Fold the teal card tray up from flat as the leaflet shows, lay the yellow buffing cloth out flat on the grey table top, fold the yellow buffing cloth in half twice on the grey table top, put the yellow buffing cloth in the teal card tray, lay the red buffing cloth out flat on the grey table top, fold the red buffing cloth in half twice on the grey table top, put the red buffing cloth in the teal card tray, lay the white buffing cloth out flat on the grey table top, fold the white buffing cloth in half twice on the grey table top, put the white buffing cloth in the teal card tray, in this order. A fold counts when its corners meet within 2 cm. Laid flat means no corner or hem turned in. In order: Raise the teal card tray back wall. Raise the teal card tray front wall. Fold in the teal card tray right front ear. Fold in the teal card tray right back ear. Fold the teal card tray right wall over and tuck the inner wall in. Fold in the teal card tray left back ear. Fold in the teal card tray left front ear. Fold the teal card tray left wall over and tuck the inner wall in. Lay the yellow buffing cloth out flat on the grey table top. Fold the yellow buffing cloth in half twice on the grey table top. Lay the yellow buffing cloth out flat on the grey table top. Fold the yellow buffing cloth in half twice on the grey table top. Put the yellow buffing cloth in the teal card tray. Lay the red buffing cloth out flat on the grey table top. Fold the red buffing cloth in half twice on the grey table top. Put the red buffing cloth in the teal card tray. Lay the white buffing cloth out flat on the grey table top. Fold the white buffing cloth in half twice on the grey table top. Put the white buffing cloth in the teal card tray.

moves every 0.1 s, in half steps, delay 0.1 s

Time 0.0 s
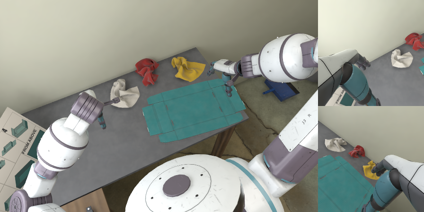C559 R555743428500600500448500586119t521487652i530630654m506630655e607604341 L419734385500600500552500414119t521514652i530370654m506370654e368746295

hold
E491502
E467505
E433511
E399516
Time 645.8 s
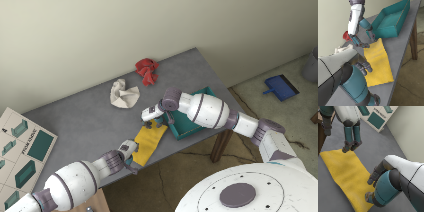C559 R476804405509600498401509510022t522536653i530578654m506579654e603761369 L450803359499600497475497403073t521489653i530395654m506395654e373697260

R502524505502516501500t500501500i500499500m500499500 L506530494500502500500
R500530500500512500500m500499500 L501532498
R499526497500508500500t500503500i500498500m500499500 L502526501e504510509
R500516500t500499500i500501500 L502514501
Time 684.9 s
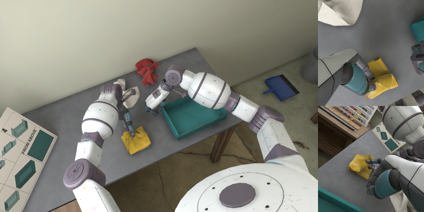C559 R481788415500600500410500457000t521551653i530566655m506563654e600749379 L449804393539547421520412458000t521453654i530435655m506439654e419731314

L496504503507500504500
L496504503511500506500
L495506504512500507500
L494508503515502506500
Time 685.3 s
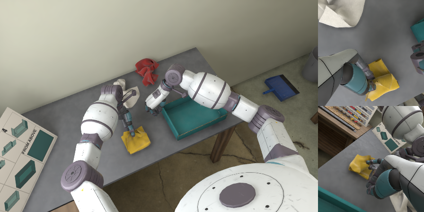C559 R481788415500600500410500457000t521551653i530566655m506563654e600749379 L449805394537552423523415453000t521453654i530435655m506439654e418731312

L495510504515500506500
L496508503511500506500
L497504501507500504500
L501500498t501491497i500506498m500499499
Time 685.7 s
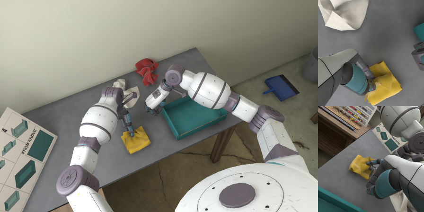C559 R481788415500600500410500457000t521551653i530566655m506563654e600749379 L447807395534561428526420445000t521453654i530435655m506439654e414732309

L502498496502500501500t500494499i500502499m500497500
L503496495t500500499i500495499m500492500
L500496496t500498500i500498499m500495501
L500494496t500502500i500495499m500494501
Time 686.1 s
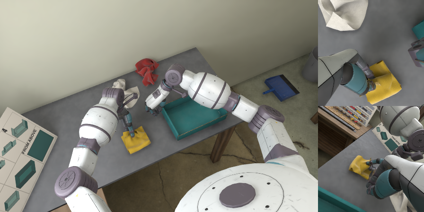C559 R481788415500600500410500457000t521551653i530566655m506563654e600749379 L448806394534562429527421444000t521452653i530432655m506433654e413732307

L503494495i500497500m500497501
L503494495t500505500i500495500m500495500
L505494496t500502500i500499500m500499500
L504492497t500504500i500497500m500497500
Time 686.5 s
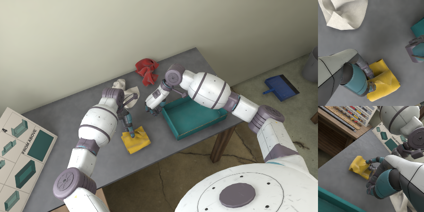C559 R481788415500600500410500457000t521551653i530566655m506563654e600749379 L448805393534562429527421444007t521456653i530428654m506428655e412732306

L502494496t500506500i500495500m500494500
L501496498t500509500i500491500m500491500
Lt501511500i500490500m500489500
Li500492500
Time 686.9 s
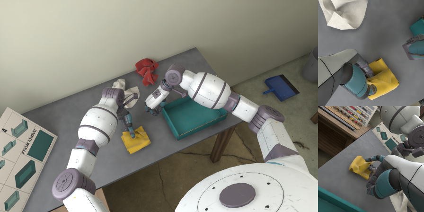C559 R481788415500600500410500457000t521551653i530566655m506563654e600749379 L449804393534562429527421444022t521463653i530421654m506421655e411732306

Lt500505500
hold
hold
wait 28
L497500505
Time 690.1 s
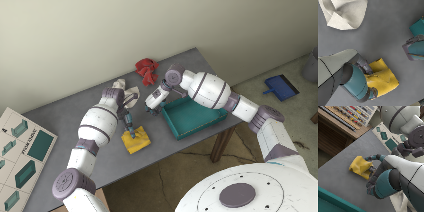C559 R481788415500600500410500457000t521551653i530566655m506563654e600749379 L449804393534562429527421444034t521470653i530415654m506415655e411732306

L493498512
L491498520
L488498526
L486500529e518484526
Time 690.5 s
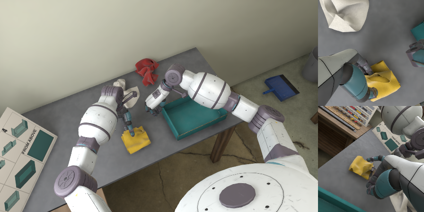C559 R481788415500600500410501457000t521551653i530566655m506563654e600749379 L447804396534562429527421444034t521470653i530415654m506415655e413731308

L486498531
L486496529
L487496525
L487488520505500503500
